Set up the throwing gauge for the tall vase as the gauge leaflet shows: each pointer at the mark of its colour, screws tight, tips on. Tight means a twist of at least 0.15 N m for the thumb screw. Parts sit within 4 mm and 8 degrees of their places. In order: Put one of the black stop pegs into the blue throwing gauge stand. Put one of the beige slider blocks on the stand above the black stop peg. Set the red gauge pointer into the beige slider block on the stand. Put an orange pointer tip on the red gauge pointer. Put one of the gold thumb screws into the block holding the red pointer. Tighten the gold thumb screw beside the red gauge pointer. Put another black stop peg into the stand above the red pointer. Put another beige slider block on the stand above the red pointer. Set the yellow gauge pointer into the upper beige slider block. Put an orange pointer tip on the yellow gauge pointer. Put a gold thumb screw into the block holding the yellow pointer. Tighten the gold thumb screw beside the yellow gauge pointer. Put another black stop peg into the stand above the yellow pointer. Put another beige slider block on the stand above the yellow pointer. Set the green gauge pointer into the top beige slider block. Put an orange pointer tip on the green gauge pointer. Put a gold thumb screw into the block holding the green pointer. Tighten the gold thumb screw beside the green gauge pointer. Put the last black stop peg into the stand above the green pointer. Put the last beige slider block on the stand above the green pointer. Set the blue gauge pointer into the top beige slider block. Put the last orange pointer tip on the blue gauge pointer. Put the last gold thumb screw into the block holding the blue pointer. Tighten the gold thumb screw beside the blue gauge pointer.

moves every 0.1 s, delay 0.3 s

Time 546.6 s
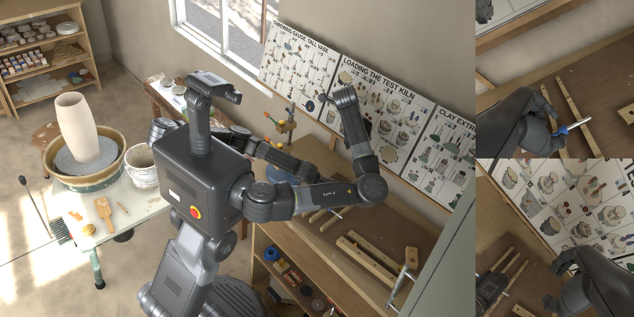C543 R603737533499596473573519565036t514521624i524572625m506572625r490540566l479539559e597725464 L593807526517597481424500435016t515475625i515432626m506457574r490460566l478460559e500759565

L500509500
L500518500501500500500
L499521500
L499517499501500501500t500497500i500504500
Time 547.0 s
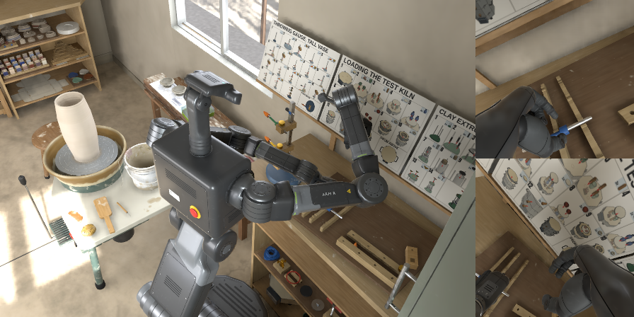C543 R603737533499596473573519565036t514521624i524572625m506572625r490540566l479539559e597725464 L593807527517597480424500435016t515475625i515432626m506457574r490460566l478461559e500759566

L499510500t500495500i501506500
L499503500t500495500i501507500
Lt500495500i501507500
L498499500499500499500t500496500i500506500
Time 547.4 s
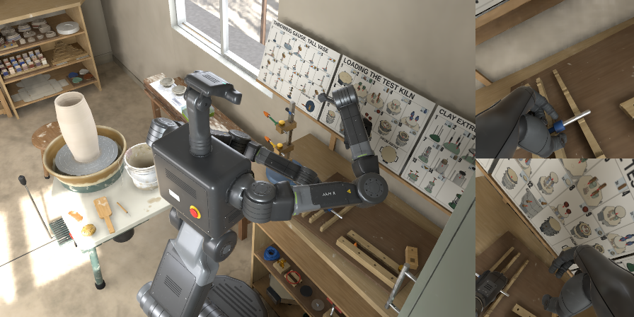C543 R603737533499596473573519565036t514521624i524572625m506572625r490540566l479539559e597725464 L594815527516597481424500435015t515474625i515432626m506457574r490460566l478461559e500762563

Lt500499500i500503500
Lt500494498i501507497m500500499r500500499
Lt501489496i502512495m500500497r500500497l501500498
L498498500500500499500t501485495i502514494
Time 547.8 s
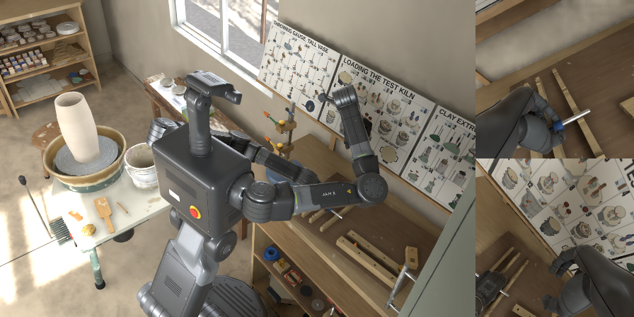C543 R603737533499596473573519565036t514521624i524572625m506572625r490540566l479539559e597725464 L594816527516597481424500435006t515469625i516440626m506457574r490460566l478460559e500763563

L498495500i502513495m500500497r500500497l501500497
L499492500m500500497r500500497
L499487500m500500497l500500498
L499483500m500500497r500500497l500500498e503491504
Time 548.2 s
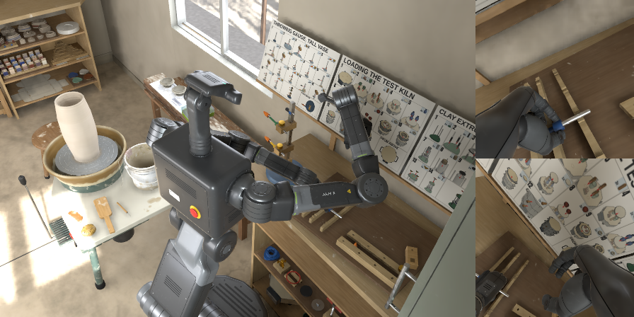C543 R603737533499596473573519565036t514521624i524572625m506572625r490540566l479539559e597725464 L594816527517597481424500435005t515469624i516441625m506456572r490460563l479460557e499763563

L499479500e504489505
L499478500m500500497r500500497l500499498e504489504
L498485500
Lm500500497r499499498l500499498
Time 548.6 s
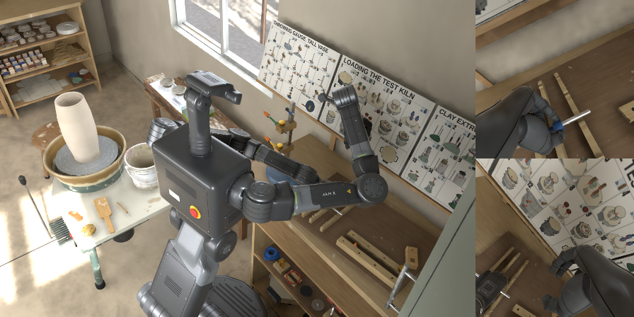C543 R603737533499596473573519565036t514521624i524572625m506572625r490540566l479539559e597725464 L594811527517597481424501435005t515468624i516441625m506456568r491460560l479460555e500761564

L498498500
Lm500499497r500499499l500499498
hold
R502503496500502500500t501494500i500506500m500506500e501499493 L494494503r500498499
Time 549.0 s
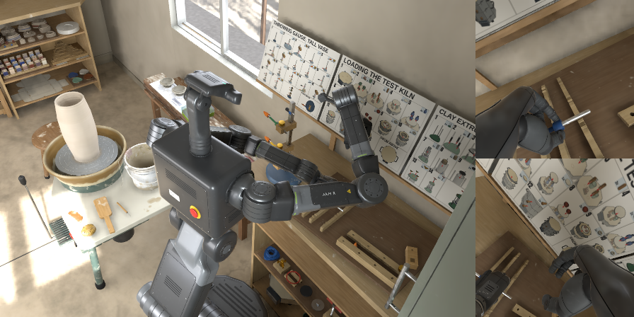C543 R603737533499596473573519565036t514521624i524572625m506572625r490540566l479539559e597725464 L594806527517597481424501435005t515468624i516441625m506456565r490460557l479459552e501758566

R509510489501505499500t501493500i500507500m500508500e503496478 L486486509500501500500
R516519480502508499500 L476477514500502500500
R522526474502511499500e502495458 L467471517500503501500e483486535
R526530471502513498500e500497457 L462466517500503501500e480481537
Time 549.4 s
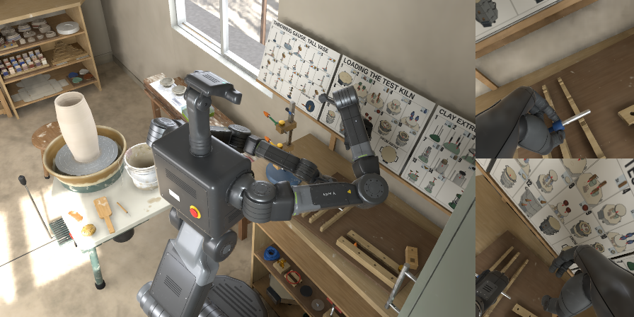C543 R604738532499596473575519564042t515518624i524576625m506575625r490540566l479539559e597724463 L592805527517597481424501435005t515468624i516441625m506455563r490458556l478458551e500758566

R527531469502514498500e498504461 L459465517500503502500e478482534
R527533470502515498500 L458464515499504502500e476485531
R527532470502515498500 L458465515499504502500e476485528
R527533470502514498500 L458465515500504502500e475485527
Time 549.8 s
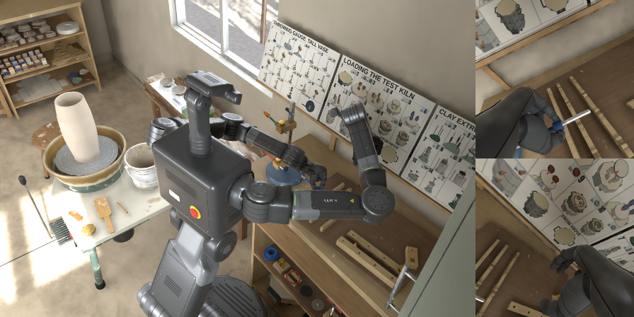C543 R614749522497597476584516552050t515514624i524579625m506580625r490540566l479539559e598723448 L579793534516597480422500438005t515468624i516441625m506455563r490457556l478458551e494753579

R527532470502514497500 L457466514500503502500e474483526
R527532469502515497500 L456466515500503501500
R527531469502514497500 L457467517499503501500
R528531469501514497500 L457468519499503500500
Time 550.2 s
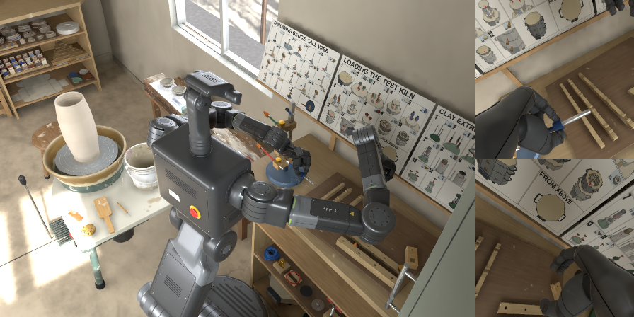C543 R626763509494598479593512534050t515514624i524579625m506580625r490540566l479539559e596728435 L563779541513597479419498442005t515468624i516441625m506455563r490457556l478458551e483748592

R528530469501514497500 L458469522499503500500
R528530469501514497500 L458471526499503499500
R528530469501513497500 L460473530499502498500
R528530469501513497500 L462476534499501497500
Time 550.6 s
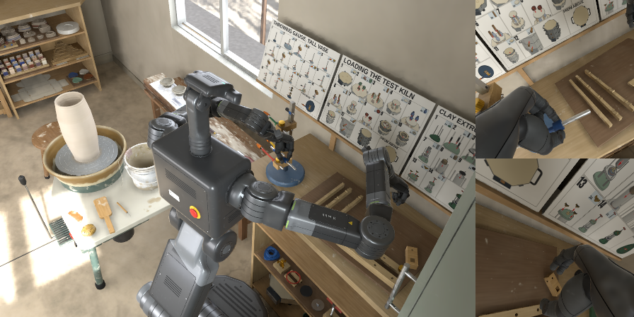C543 R637777496494598482599509514050t515514624i524579625m506580625r490540566l479539559e593731426 L545766548512597478417498445005t515468624i516441625m506455563r490457556l478458551e470742602

R528529469501513497500 L465479538499500496500e438489510
R527529470501513496500 L469482543500500496500
R525530472500513496500 L473485547500500495500
R520530477500512497500 L478489549499499494500
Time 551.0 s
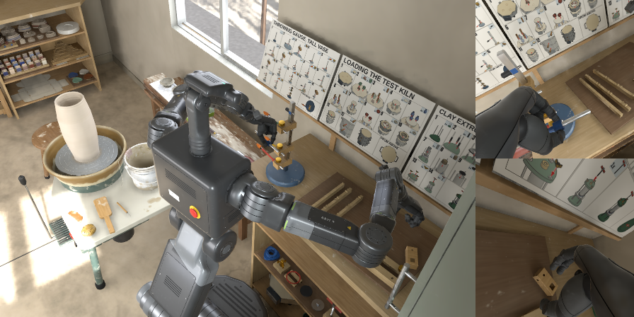C543 R649790483494599485600505495050t515514624i524579625m506580625r490540566l479539559e591734421 L530756561516596477415501447005t515468624i516441625m506455563r490457556l478458551e449737609

R514528484500511498500 L482492550499499494500
R507519491500508498500 L486494545500499495500
R502508497 L490496538500499496500
L494497525500500497500
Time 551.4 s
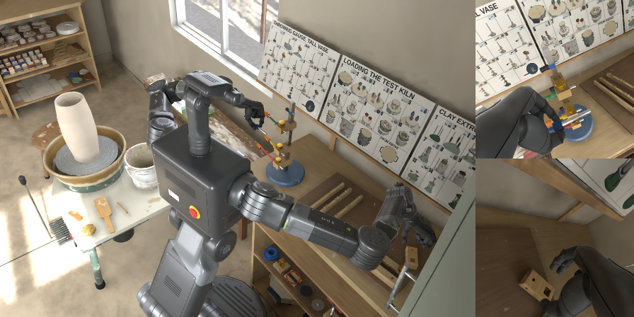C543 R658801473495599486598502479050t515514624i524579625m506580625r490540566l479539559e591738422 L521751578522595476416506446005t515468624i516441625m506455563r490457556l478458551e423735610

R499499500
L498499502
hold
hold
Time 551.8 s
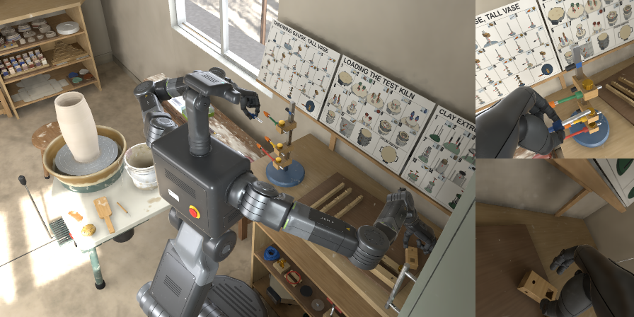C543 R661807471496599487596500472050t515514624i524579625m506580625r490540566l479539559e591740423 L518749594528593476417511446005t515468624i516441625m506455563r490457556l478458551e411734607

R499508501500499500500
R499517501 Lt502485496i502513496
R499520501501499499500
R499516501
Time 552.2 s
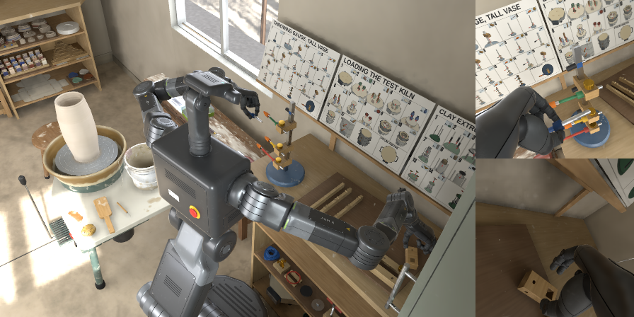C543 R661807471496599487596500472050t515514624i524579625m506580625r490540566l479539559e591740423 L518749594528593476417511446005t515468624i516441625m506455563r490457556l478458551e410734607

R498516500502500499500
R499514500t500504500i500497500m500498500
R499509499t500506500i500495500m500496500
Ri500495500
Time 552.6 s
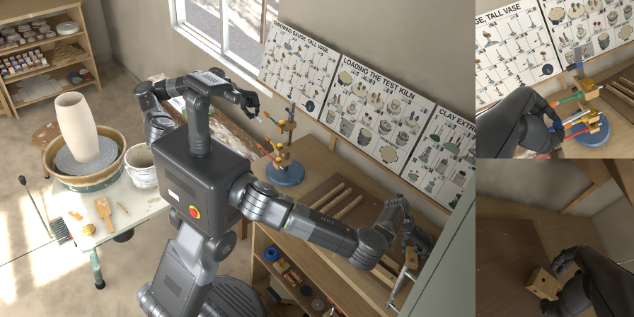C543 R661815472497599487596500473050t515514624i524579625m506580625r490540566l479539559e591743425 L518749594528593476417511446005t515467624i516440626m506455563r490457556l478458551e410734607

Rt500504500i500495500m500496501
Rt500504500i500495500m500496501
R499498501499500500500i500495500m500495500
Rt500504500i500495500m500494500
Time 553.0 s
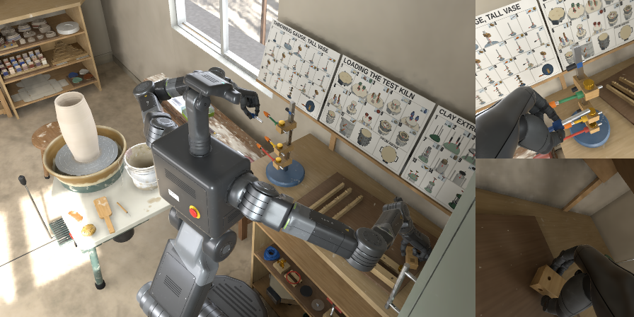C543 R661819471497599488596500473041t515520624i524574625m506576625r490540566l479539559e591744425 L518749594528593476417511446005t515467624i516440626m506455563r490457556l478458551e410734607

Rt500499500i499500500m500495500
Ri500501500m500498500
R499499500499500501500t500509498i499495499m500497498r500500499
R499498500t501519496i499491498m500494497r500500497l500500497
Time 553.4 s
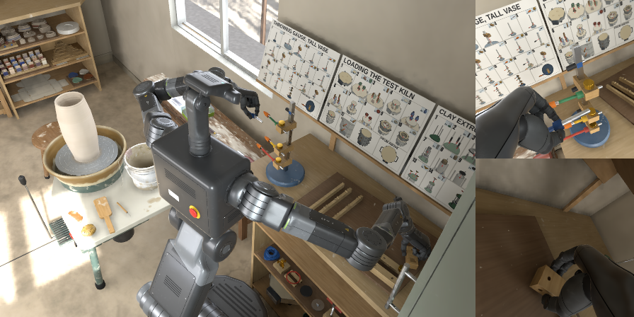C543 R661818472497599488596500473034t515521625i524570626m506570626r490540566l479539559e591744426 L518749594528593476417511446005t515467624i516440626m506455563r490457556l478458551e410734607

R499495500t502524494i499488497m500491497
R499491500t502522494m500491497r500500497
R499487500m500490497r500500497l501501498
R499483500r500500497l501501498
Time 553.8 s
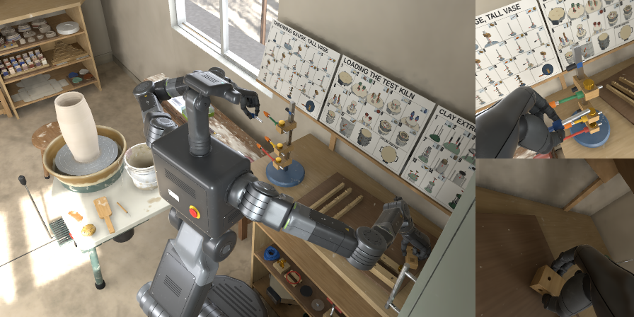C543 R661818472496599487596500473031t515523624i523569625m506569625r490540564l479540557e591744426 L518749594528593476417511446005t515467624i516440626m506455563r490457556l478458551e410734607

R499479499r500500497l501501498
R499478499r500500497l500500498
R499485500
R499493500r499501498l500500498
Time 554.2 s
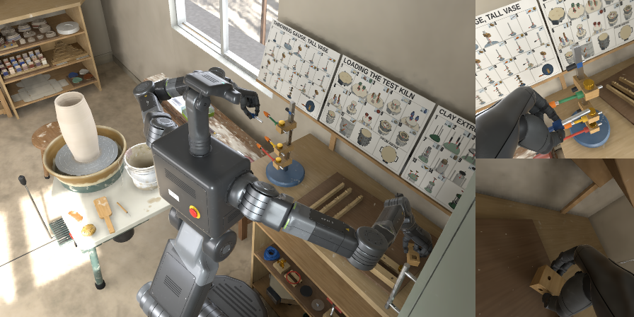C543 R661813472496599487596500473031t515524624i524569625m507570625r491540560l479540555e591743425 L518749594528593476417511446005t515467624i516440626m506455563r490457556l478458551e410734607

hold
hold
Rr500501499l500501499
hold
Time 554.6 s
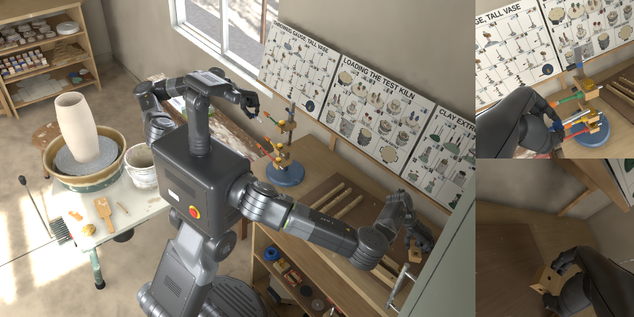C543 R661808472496599487596500473031t515524624i524569625m507570625r490540558l479541552e591741424 L518749594528593476417511446005t515467624i516440626m506455563r490457556l478458551e410734607

R497497501500499500500
R490491508500495499500r500502499
R482483517500490499500e499490492
R473475525500485500500
R468471530500482500500
R465469531500480500500
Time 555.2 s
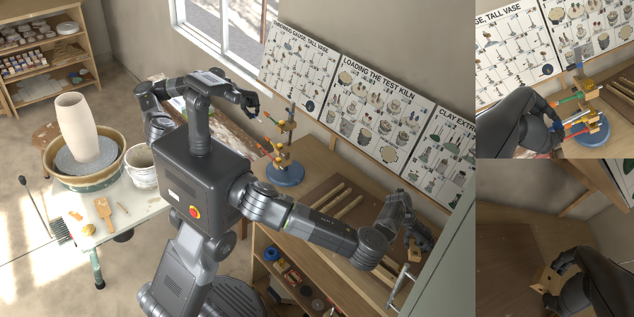C543 R659807473497599487597500476031t515524624i524569625m507570625r490542556l478542551e591740423 L518749594528593476417511446005t515467624i516440626m506455563r490457556l478458551e410734607

R465468532500480500500
R466468531500480501500
R467469531500480501500
R466468530500480501500
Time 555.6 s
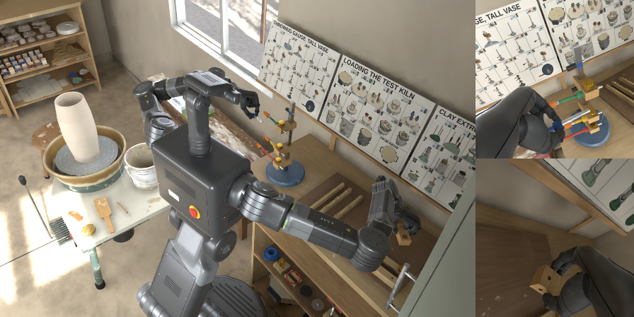C543 R650798483500599486600499496031t515524624i524569625m507570625r490543556l478542551e590736419 L518749594528593476417511446005t515467624i516440626m506455563r490457556l478458551e410734607

R466468531500480500500
R467469530500480500500
R467469530500480500500e505493511
R467468530500480501500e506492513
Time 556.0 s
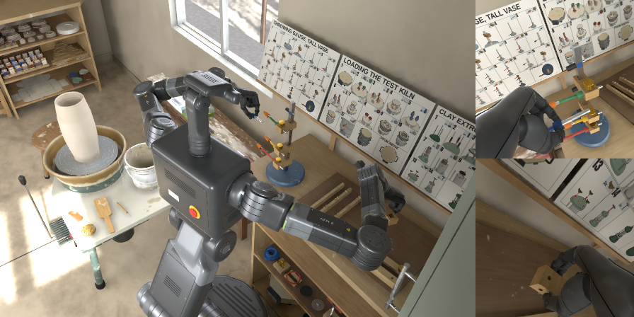C543 R634784497504599487596500528031t515524624i524569625m507570625r490543556l478542551e590734419 L518749594528593476417511446005t515467624i516440626m506455563r490457556l478458551e410734607

R467468530500480501500e506494515
R467469530500480500500e507494520
R467469530501480500500 Le500499500
R466470530500480500500
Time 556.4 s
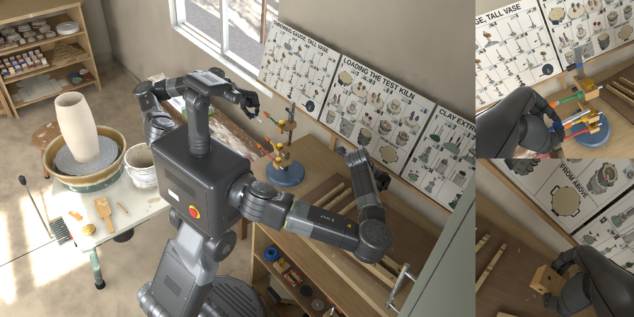C543 R621772510508599488584500554031t515524624i524569625m507570625r490543556l478542551e592731423 L518749594528593476417511446005t515467624i516440626m506455563r490457556l478458551e410734607

R466467531500480500500t503521495i498488497
R466470531500481501500
R467469531501481501500
R466468532501480500500
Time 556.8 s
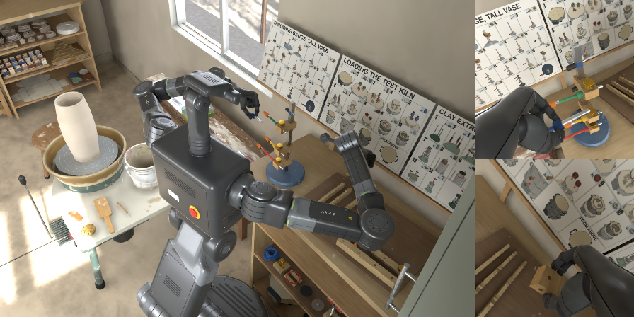C543 R608759523511599491565499576031t515524624i524569625m507570625r490543556l478542551e595728432 L518749594528593476417511446005t515467624i516440626m506455563r490457556l478458551e410734607

R465468532500480500500
R465469532500480500500
R465469533500480500500
R465470533500481500500
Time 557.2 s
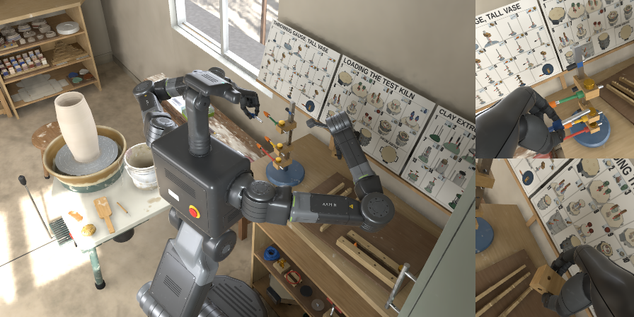C543 R595747536513599495542499591031t516523624i523569625m507569625r490543556l478542551e598725445 L518749594528593476417511446005t515467624i516440626m506455563r490457556l478458551e410734607

R464470533501481500500
R464471534501480501500
R464472534501480501500
R464473535500480500500
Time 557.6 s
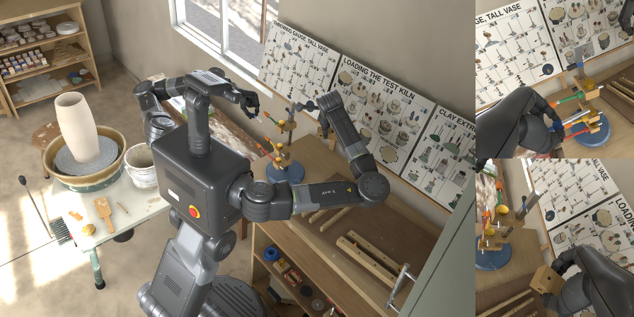C543 R581734551514599498515500599031t516523624i523569625m507569625r490543556l478542551e597720462 L518749594528593476417511446005t515467624i516440626m506455563r490457556l478458551e410734607

R464474534500481500500
R465477533501481500500e479483540
R466481532501481500500e478486536
R471490528501481500500e480493531
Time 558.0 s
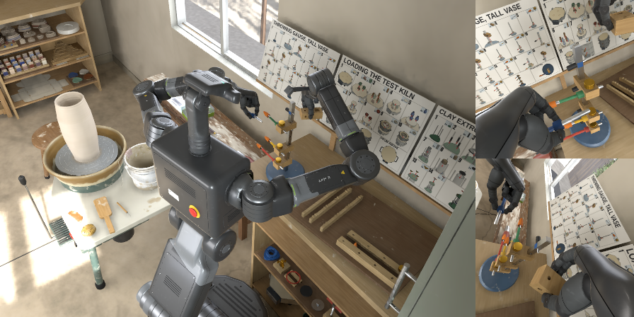C543 R568724564513599502490500599031t516523624i523569625m507569625r490543556l478542551e593714480 L517749594528593476417511446005t515467624i516440626m506455563r490457556l478458551e410734607

R477500523501482501500
R487510513500488501500t501521494i499488497
R495514504500494500500
R500510498
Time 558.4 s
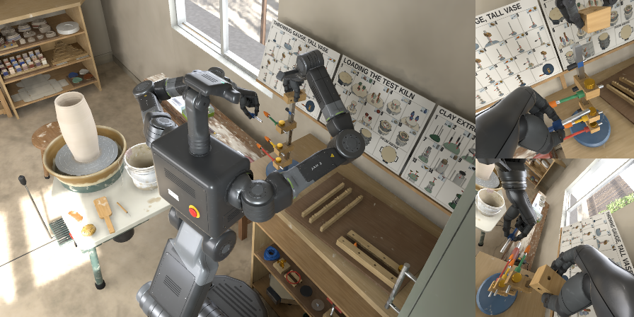C543 R552716580513599505460500591031t516523624i523569625m507569625r490543556l478542551e584709496 L517749594528593476417511446005t515467624i516440626m506455563r490457556l478458551e410734607

hold
hold
hold
hold
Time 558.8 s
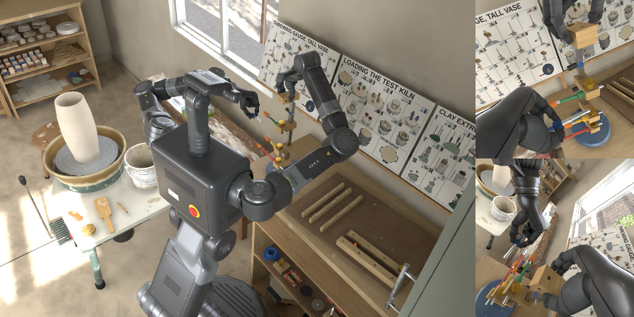C543 R549721584512599507449500586031t516523624i524569625m507569625r490543556l478542551e582712499 L517749594528593476417511446005t515467624i516440626m506455563r490457556l478458551e410734607

R500499499
hold
R501500497
R502500497
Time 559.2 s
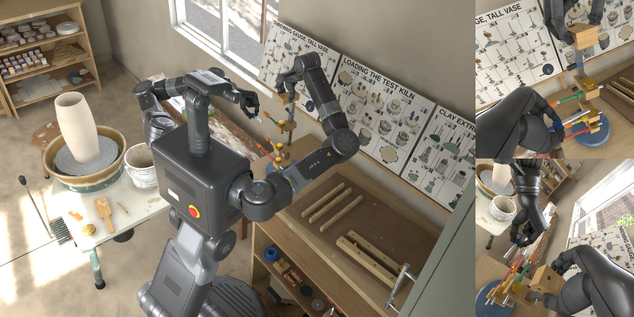C543 R549721584512599507449500586031t516523624i524569625m507569625r490543556l478542551e582712499 L517749594528593476417511446005t515467624i516440626m506455563r490457556l478458551e410734607

hold
hold
hold
R500501498
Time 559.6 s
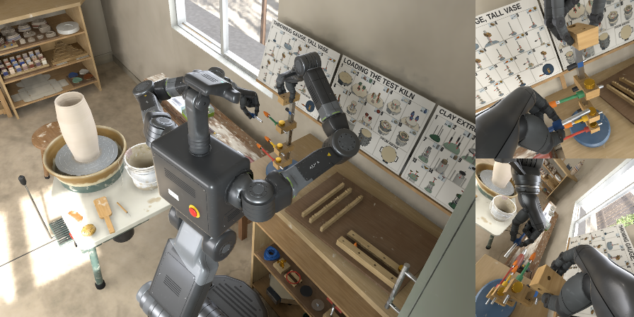C543 R549721584512599507449500586031t516523624i524569625m507569625r490543556l478542551e582712499 L517749594528593476417511446005t515467624i516440626m506455563r490457556l478458551e410734607

R500503497501499500500
R500504497
R500503497 Lt501487496i502515495
R499502498500499500500
R499502498
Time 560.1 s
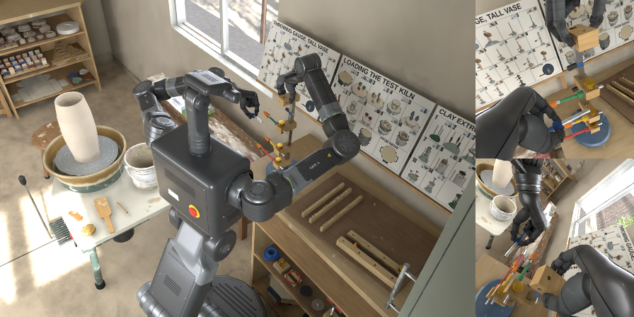C543 R549722584512599507449500586031t516523624i524569625m507569625r490543556l478542551e583713499 L517749594528593476417511446005t515467624i516440626m506455563r490457556l478458551e410734607

R500502498
R500502498
R500501498
R500501498
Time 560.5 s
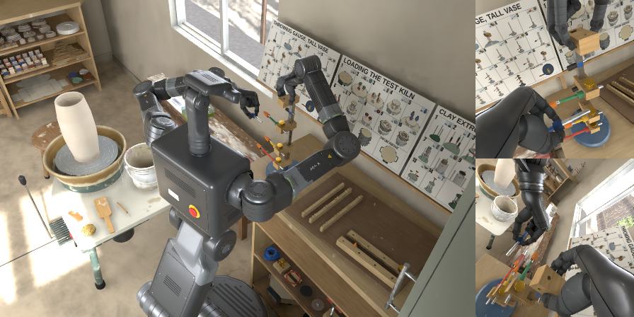C543 R549724584511599507448500585031t516523624i524569625m507569625r490543556l478542551e583714498 L517749594528593476417511446005t515468624i516441626m506455563r490457556l478458551e410734607

R500504498
R500506498
R500504498
hold
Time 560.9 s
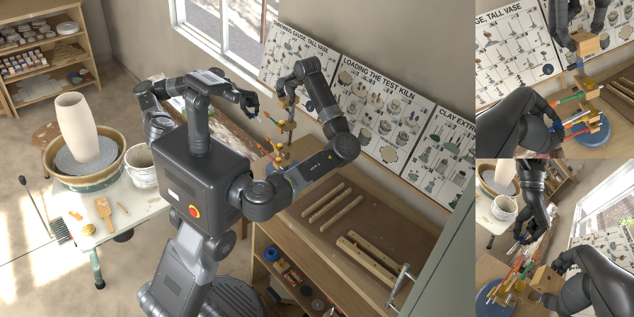C543 R549725584511599508448500585031t516523624i524569625m507569625r490543556l478542551e583715498 L517749594528593476417511446005t515468624i516441626m506455563r490457556l478458551e410734607

R500499498
hold
hold
hold
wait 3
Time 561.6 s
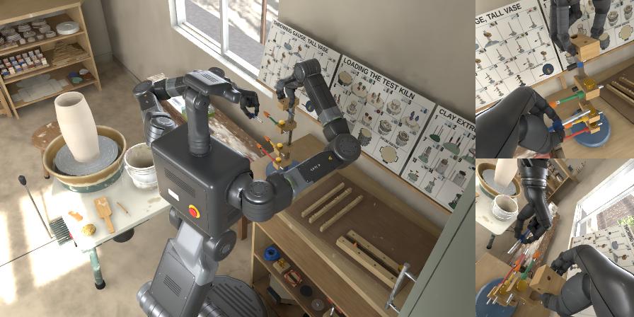C543 R549727584511599508448500585031t516523624i524569625m507569625r490543556l478542551e584716498 L517749594528593476417511446005t515468624i516441626m506455563r490457556l478458551e410734607

hold
hold
hold
hold
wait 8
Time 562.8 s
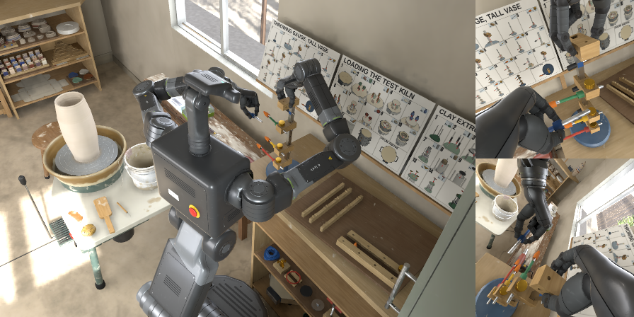C543 R549727584511599508448500585031t516523624i524569625m507569625r490543556l478542551e584716498 L517749594528593476417511446005t515468624i516441626m506455563r490457556l478458551e410734607

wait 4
Rt500521494m499491497
hold
hold
hold
R500498498
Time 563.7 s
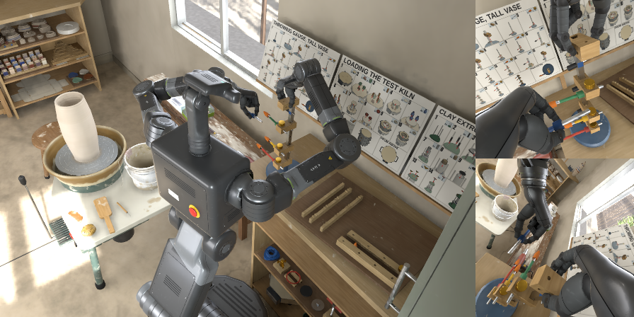C543 R549727584511599508448500585031t516523624i524569625m506569625r490543556l478542551e584716498 L517749594528593476417511446005t515468624i516441626m506455563r490457556l478458551e410734607

hold
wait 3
R500502498
R500505498
R500507498t503521494i499489497
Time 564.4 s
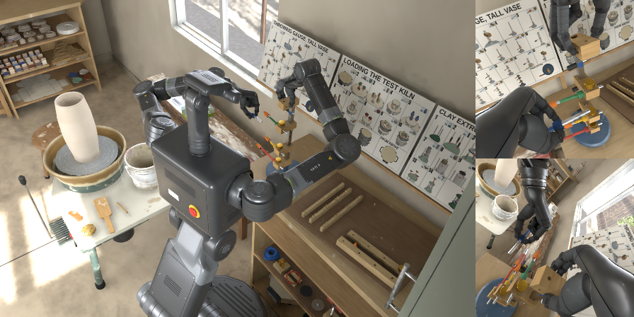C543 R549726583511599507448500585031t515523624i524569625m506569625r490543556l478542551e584716498 L517749594528593476417511446005t515468624i516441626m506455563r490457556l478458551e410734607

R500506498
R500506498
R500507498
R500509498
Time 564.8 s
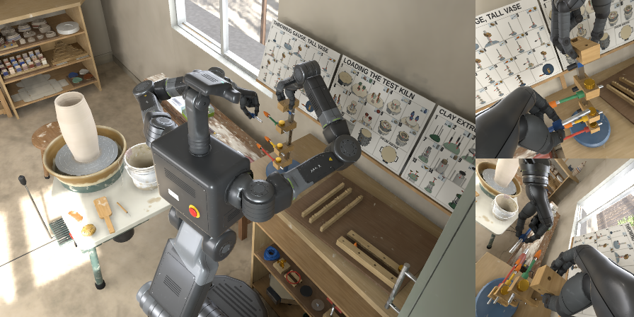C543 R549728583511599508448500585031t515523624i524569625m506569625r490543556l478542551e584717498 L517749594528593476417511446005t515468624i516441626m506455563r490457556l478458551e410734607

R500511498
R500511498
R500509498
R499505498
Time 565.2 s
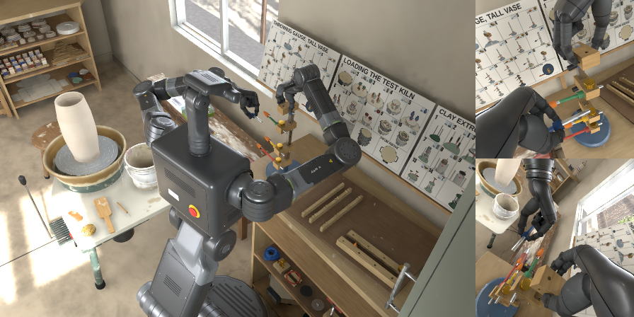C543 R549732583511599507448500585031t515524624i524569625m506569625r490543556l478542551e585720497 L517749594528593476417511446005t515468624i516441626m506455563r490457556l478458551e410734607

hold
hold
R500501498t501511498i499494499m500495499
Rt500500501i500499500m500499500
